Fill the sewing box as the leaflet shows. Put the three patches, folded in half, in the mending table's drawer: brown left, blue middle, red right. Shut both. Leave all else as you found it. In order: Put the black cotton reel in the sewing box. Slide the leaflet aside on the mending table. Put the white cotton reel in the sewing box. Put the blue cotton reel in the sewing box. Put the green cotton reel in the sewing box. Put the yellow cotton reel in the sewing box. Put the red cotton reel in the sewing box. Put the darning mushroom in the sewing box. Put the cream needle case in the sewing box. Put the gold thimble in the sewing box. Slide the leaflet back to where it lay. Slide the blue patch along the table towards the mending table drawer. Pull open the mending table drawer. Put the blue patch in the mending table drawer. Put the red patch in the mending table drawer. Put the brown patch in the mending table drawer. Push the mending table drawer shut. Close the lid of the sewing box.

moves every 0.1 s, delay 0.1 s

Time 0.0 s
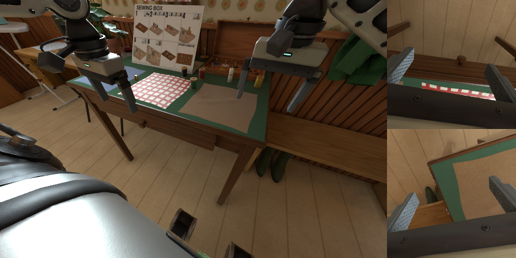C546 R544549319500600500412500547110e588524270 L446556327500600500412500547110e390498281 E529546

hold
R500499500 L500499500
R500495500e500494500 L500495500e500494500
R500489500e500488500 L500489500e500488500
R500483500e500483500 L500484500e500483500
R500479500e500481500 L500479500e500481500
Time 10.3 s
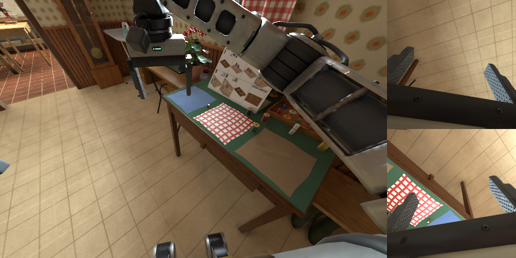C546 R481549327500600500401500485110e546524314 L399556274500600500401500485110e382498204 E492546

B500500554
B500500548
L501500501 B500500542
B500500536
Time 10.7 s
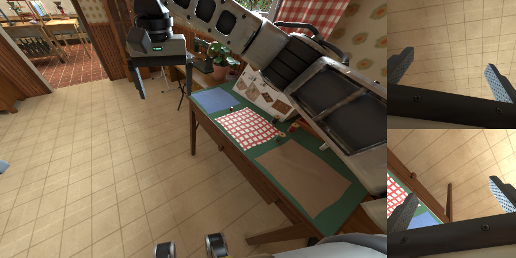C546 R482549327500600500401500485110e546524314 L399556274500600500401500485110e382498204 E492546

B500500529
R501500500 B500500522
B500500514
L500500501 B500500506
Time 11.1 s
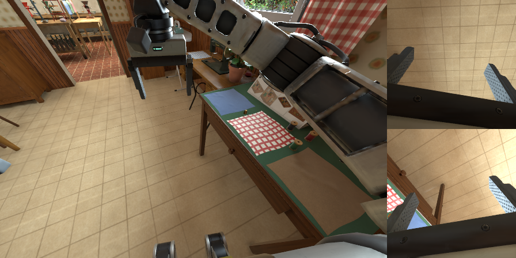C546 R482549327500600500401500485110e546524314 L399556275500600500401500485110e382498204 E492546

B504500501
B512500500
B524500500
R500501502 B535500501
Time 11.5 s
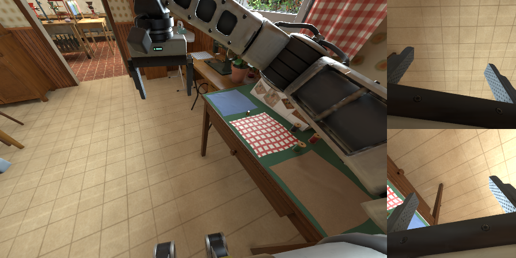C546 R482548327500600500401500485110e546524316 L399556275500600500401500485110e381498207 E492546

B545500501
B552500501
B558500500
B562500500
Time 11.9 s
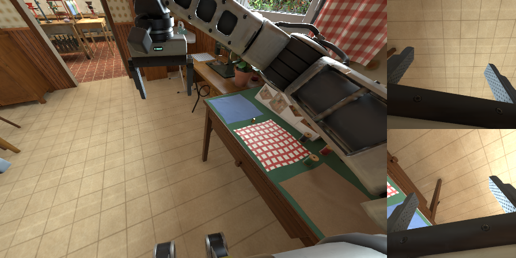C546 R482549327500600500401500485110e546524314 L399556275500600500401500485110e382498205 E492546

B565500501
B565500501
B563500501
B559500500
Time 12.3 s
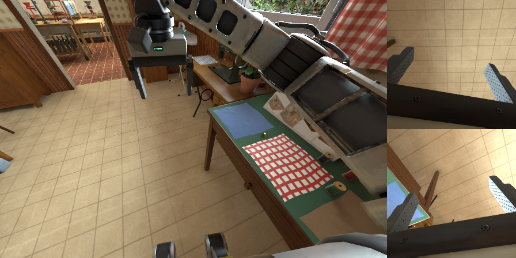C546 R482549327500600500401500485110e546524314 L399556275500600500401500485110e382497205 E492546

B553500500
B546500500
B537500501
B527500501
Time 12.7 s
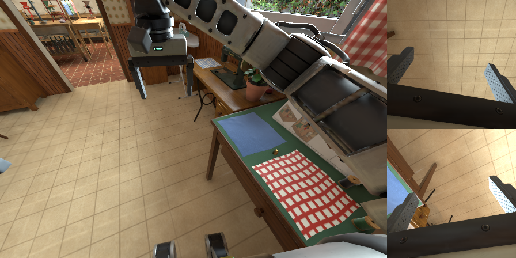C546 R482549327500600500401500485110e546524314 L399556275500600500401500485110e382497205 E492546

B515500500
B505500499
B501500495
B502500488
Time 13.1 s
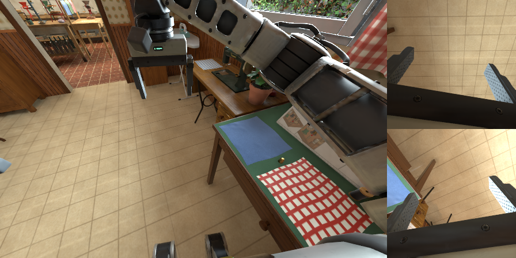C546 R482549327500600500401500485110e546524314 L399556275500600500401500485110e382497205 E492546

B504500480
B506500472
R501500500 L501500500 B507500465
L501500501 B509500458
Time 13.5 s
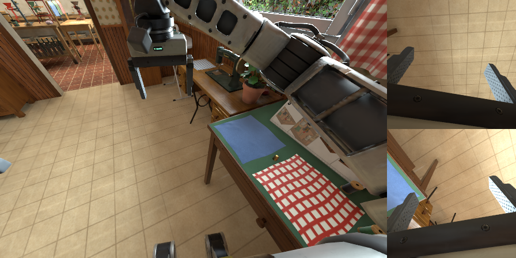C546 R482549327500600500401500485110e546524314 L399556275500600500401500485110e382497205 E492546

B510500452
B511499445
B512499440
R501500500 B513499435
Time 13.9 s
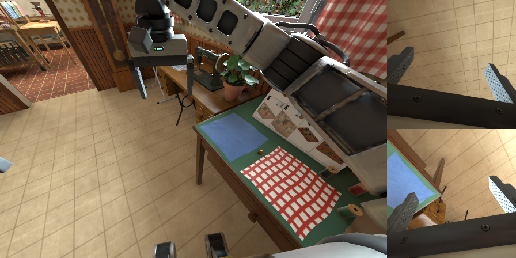C546 R482549327500600500401500485110e549524314 L400556275500600500401500485110e381497209 E492546

B513499431
B514499427
R501500500 B515499423
B515499420
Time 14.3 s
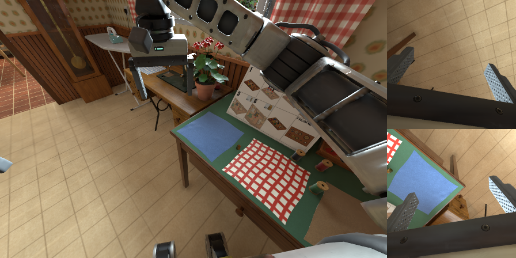C546 R482549327500600500401500485110e546524314 L400556275500600500401500485110e382497205 E492546

L501500501 B516499419
B516499419
B516499418
B516499418
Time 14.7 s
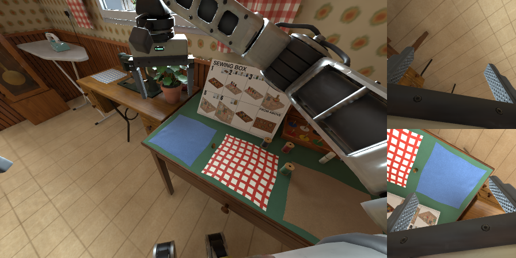C546 R482549327500600500401500485110e550524313 L400556275500600500401500485110e381497210 E492546

B516499419
B515499421
B514499424
B514499427
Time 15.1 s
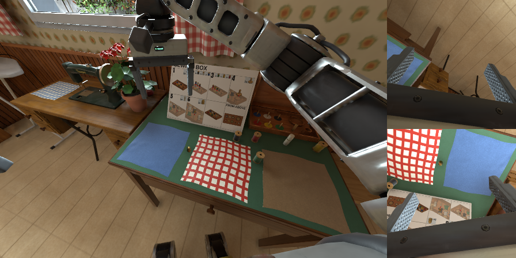C546 R482549327500600500401500485110e549524313 L400556275500600500401500485110e381497210 E492546

B514499431
B513499436
B511499441
L500500499 B510499446
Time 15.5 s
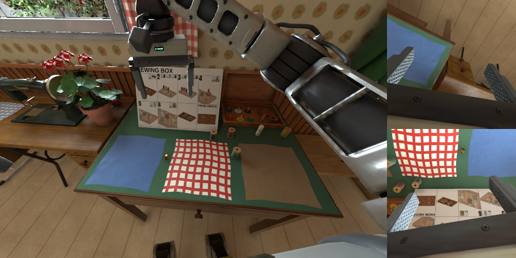C546 R482549327500600500401500485110e549524314 L400556275500600500401500485110e381497208 E492546

B509500452
R499500500 L499500500 B508500459
B507500466
B505500474
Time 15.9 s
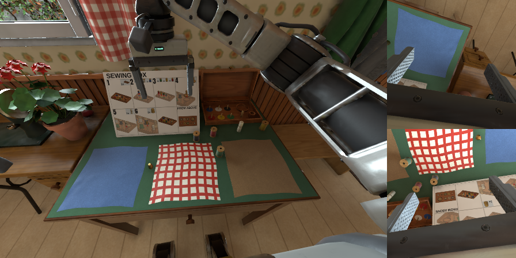C546 R482549327500600500401500485110e547524314 L400556275500600500401500485110e382497207 E492546

L500500499 B504500481
B502500488
R499500500
hold
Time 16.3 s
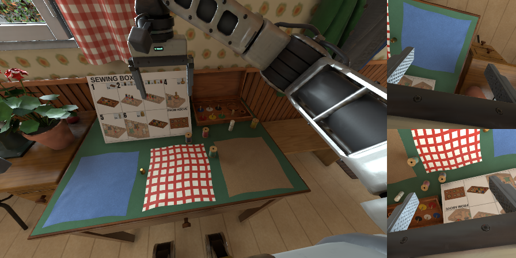C546 R482549327500600500401500485110e546524314 L399556275500600500401500485110e382497205 E492546

hold
R500500500
L500500500
hold
hold
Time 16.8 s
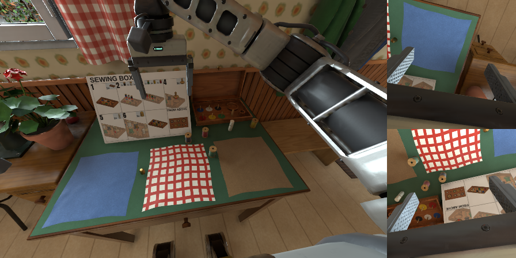C546 R482549327500600500401500485110e546524314 L399556275500600500401500485110e382498205 E492546

hold
B502500500
B504500501
B507500501
B508500501
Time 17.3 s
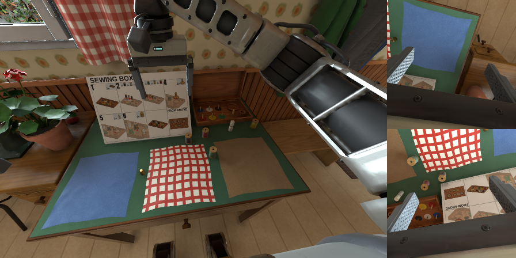C546 R482549327500600500401500485110e546524314 L399556275500600500401500485110e382498205 E492546

B509500501
B507500501
B505500501
hold
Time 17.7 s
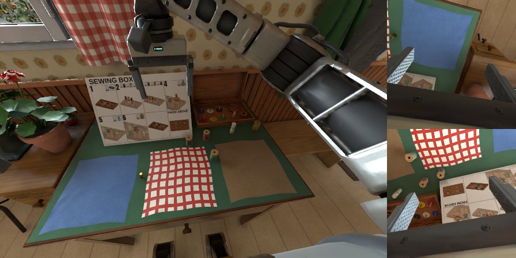C546 R482549327500600500401500485110e546524314 L399556275500600500401500485110e382497205 E492546

hold
B501500500
hold
B502500500
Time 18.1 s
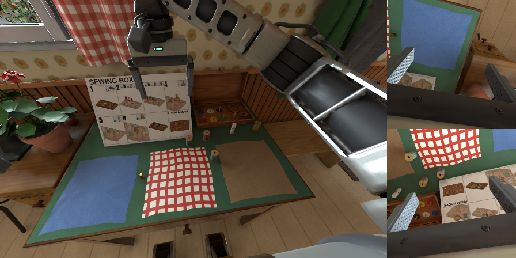C546 R482549327500600500401500485110e546524314 L399556275500600500401500485110e382498205 E492546

B502500500
B503500500
B504500501
B504500501
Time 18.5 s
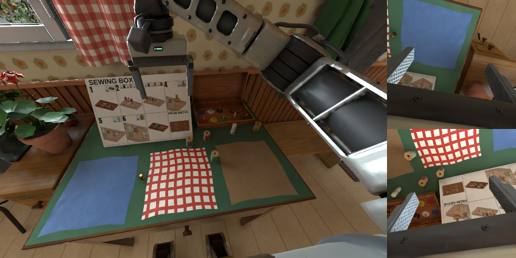C546 R482549327500600500401500485110e546524314 L399556275500600500401500485110e382498205 E492546

B504500501
B504500500
B505500500
B505500501
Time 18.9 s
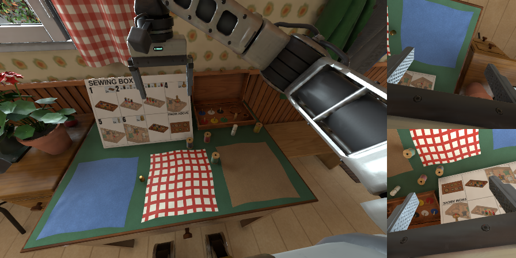C546 R482549327500600500401500485110e546524314 L399556275500600500401500485110e382498205 E492546

B505500501
B505500501
B505500501
B496500499
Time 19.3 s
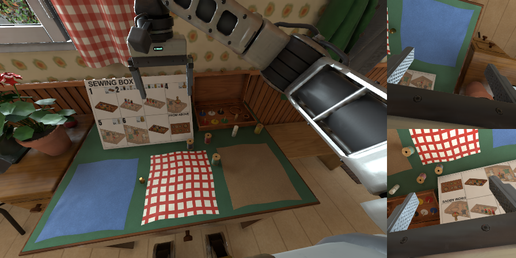C546 R482549327500600500401500485110e546524314 L399556275500600500401500485110e382498205 E492546

B491500499
B490500499
hold
hold
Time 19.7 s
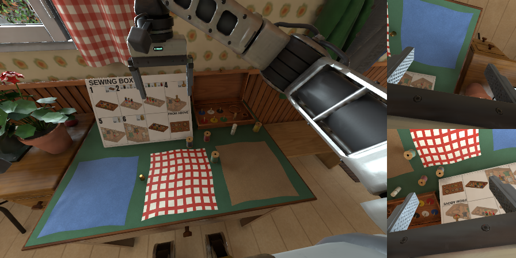C546 R482549327500600500401500485110e546524315 L399556275500600500401500485110e382498206 E492546

hold
hold
hold
hold
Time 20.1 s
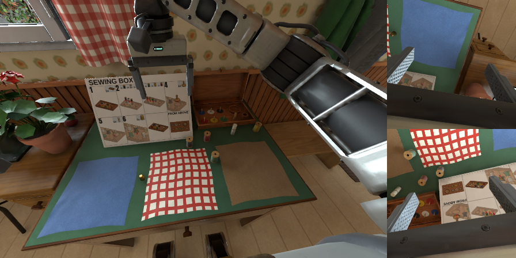C546 R482549327500600500401500485110e546524314 L399556275500600500401500485110e382498205 E492546

hold
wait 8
B498500500
B496500499
B495500499
